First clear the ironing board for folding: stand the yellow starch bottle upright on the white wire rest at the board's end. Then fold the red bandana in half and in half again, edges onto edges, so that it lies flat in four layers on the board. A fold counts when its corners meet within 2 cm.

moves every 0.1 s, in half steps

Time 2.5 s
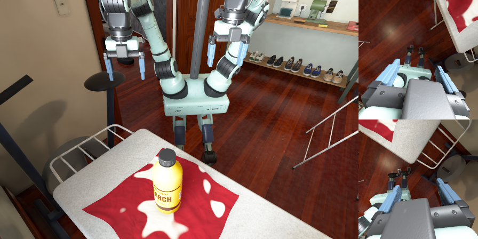C538 R455577404500600500401500489094e460528478 L538564407500600500401500488094e575531468

hold
R500494500 L500494500
R500478497e498480499 L501478498e502480497
R500458497e497460498 L500458497e507458495
R501438496e497440498 L501438496e511436493
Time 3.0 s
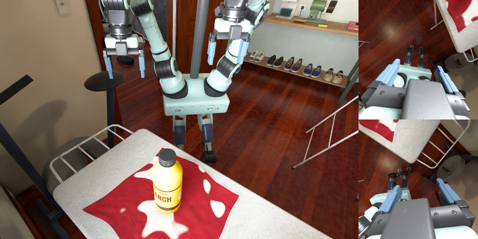C538 R455574404500600500401500489094e460527478 L538561408500600500401500488094e575530467

R502432494498500499500e497432500 L501430493e513426493
R501432496e497430500 L501432496500500500500e518424494
R500442500500500500500e499432502 L500442500e522422494
R499462504e499440504 L499462504e527430498
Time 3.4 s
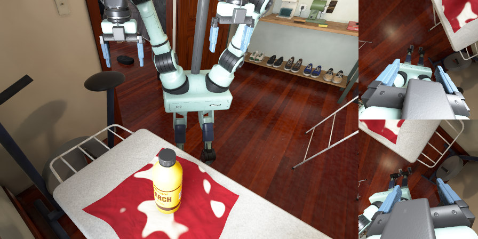C538 R455563403500600499401500489094e460516478 L539551407500600500401500488094e577518466

R499484504 L499484504
hold
hold
hold
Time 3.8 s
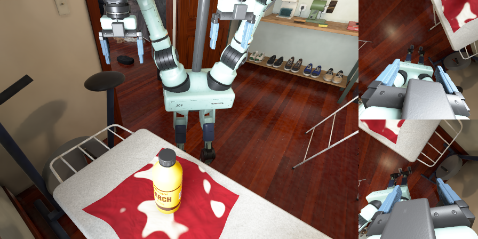C538 R455562403500600500401500489094e460511478 L539549407500600500401500488094e580512466

hold
hold
hold
R505502487497502500500
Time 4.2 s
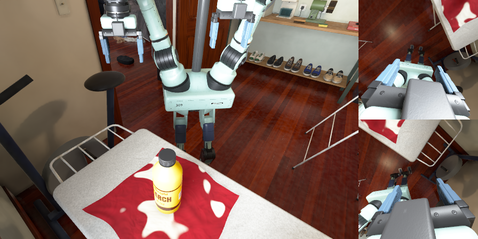C538 R455561404500600500401500489094e460511478 L538549407500600500401500489094e580512466

R514504473494504501496
R530508445487508500500
R543510419482512501497
R554514395476514502500
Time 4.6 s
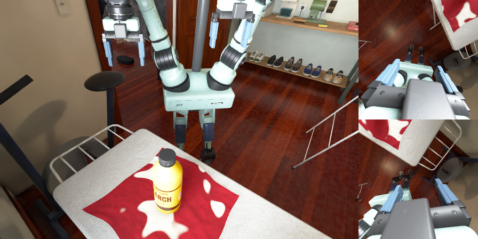C538 R458562397500600495400499492087e460511475 L538549408500600500401500489094e580512466

R560516384473516502496
R564518375470518502500
R566518374469518501497
R567518372469518501500
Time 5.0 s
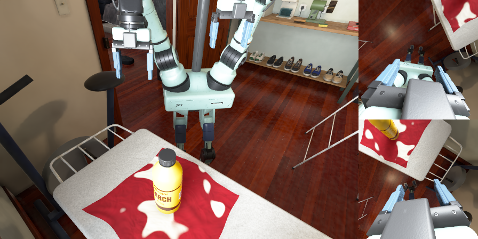C538 R468565379497598480400497502080e460513464 L538549408500600500401500489094e580512466

R565516371469518501497
R565516371469518501500
R565516371469518501496
R566516374468518503500
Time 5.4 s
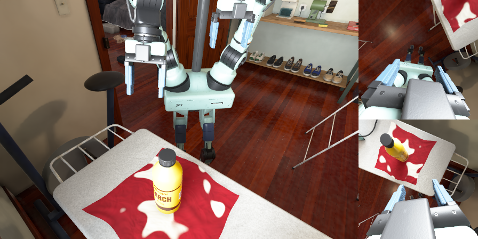C538 R478568359494594465401498512073e463517452 L538549408500600500401500489094e580512466

R566516374469518501497
R562516378470516502500
R558518383476514502500
R551520395480510502500
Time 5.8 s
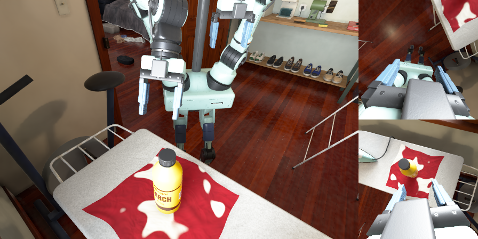C538 R487570339489587452402499521070e470523438 L538549408500600500401500489094e580512466

R545520410486508502500
R533518435
R522514456
R511508476
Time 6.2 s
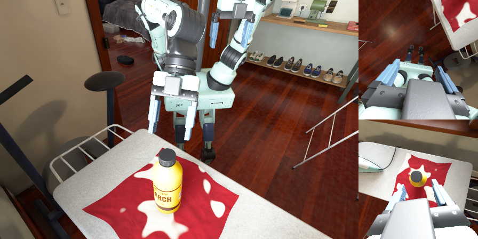C538 R493573327487584448403500525070e477529429 L538549407500600500401500489094e580512466

hold
hold
R501500498
hold
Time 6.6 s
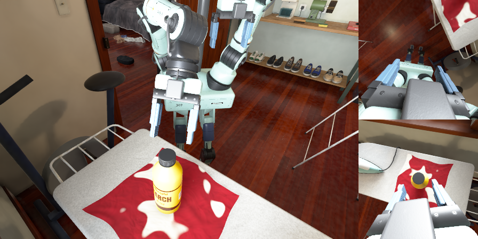C538 R494574326487584448403500524070e478531427 L538549407500600500401500489094e580512466

hold
R499508494
R496520489
R493536479
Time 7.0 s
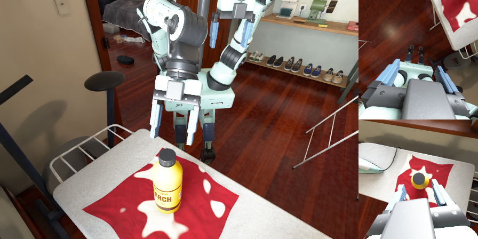C538 R494575325487584448403500524070e478531427 L538549408500600500401500489094e580512466

R491548475
R493548474
R493540479
R495526486
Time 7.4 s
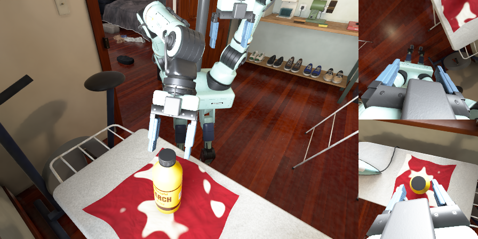C538 R493581322487584448403500524070e478534424 L538549407500600500401500489094e580512466

hold
hold
hold
R500500500500500500460
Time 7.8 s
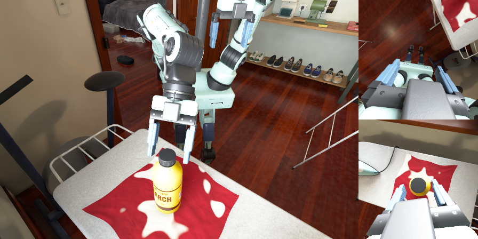C538 R492583321487584448403500524070e478535423 L538549407500600500401500489094e580512466

R500500500500500500460
R500500500500500500460
R500500500500500500463
hold
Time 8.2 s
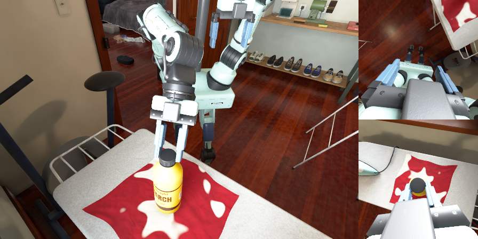C538 R492583321487584448403500524037e478535423 L538549407500600500401500489094e580512466

hold
R500492500
R498482503
R490470510
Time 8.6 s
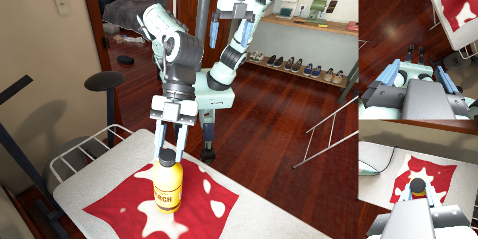C538 R492583321487584448403500524037e478535423 L538549407500600500401500489094e580512466

R478456521500502500500
R456456540498506499500
R435462561499510502500
R414476578499516502500
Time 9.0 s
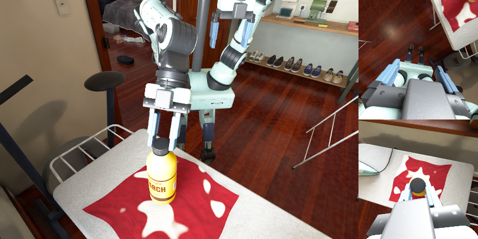C538 R487578325486584448404500527037e475530428 L538549407500600500401500489094e580512466

R403486589499518502500
R396496597500520500500
R395498598500518500500
R394500600500520500500
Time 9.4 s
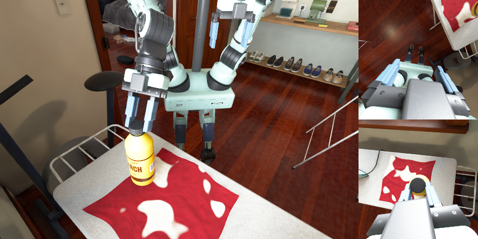C538 R472576340480584450407500536037e466521442 L538549407500600500401500489094e580512466

R394500600500520500500
R394500600500520500500
R395500598500518500500
R394500600500518500500
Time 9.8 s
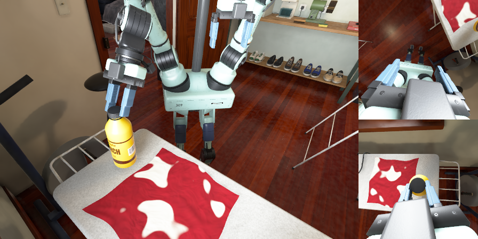C538 R455577355476584452411500545037e461516457 L538549407500600500401500489094e580512466

R394500600500520500500
R394500600500520500500
R395500598500520500500
R399500596500518500500
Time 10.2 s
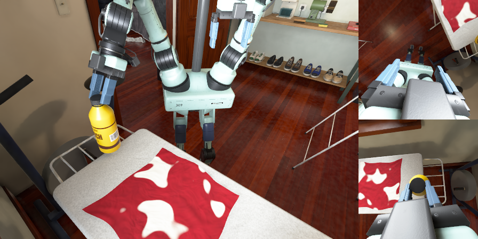C538 R439577370471584455416500554037e458513470 L538549407500600500401500489094e580512466

R403504592500518500500
R417512580500514500500
R431522565500512503500
R450532547
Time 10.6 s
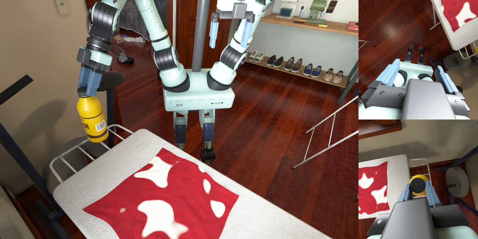C538 R425579384467584457421500561037e458512480 L538549407500600500401500489094e580512466

R466536534
R477532523
R486524515
R493514509
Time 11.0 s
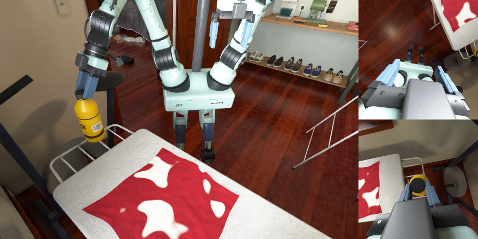C538 R420585388466584458422500563037e458512481 L538549407500600500401500489094e580512466

hold
hold
hold
hold
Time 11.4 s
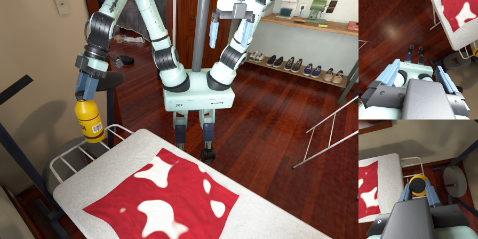C538 R419586389466584458422499563037e458512481 L538549407500600500401500489094e580512466

hold
R500500500
R500502500
R500504500
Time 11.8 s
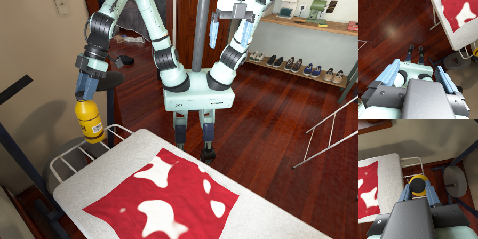C538 R419587388466584458422500563037e458512481 L538549407500600500401500489094e580512466

R502504501
R502504501
R502504501
R502504501
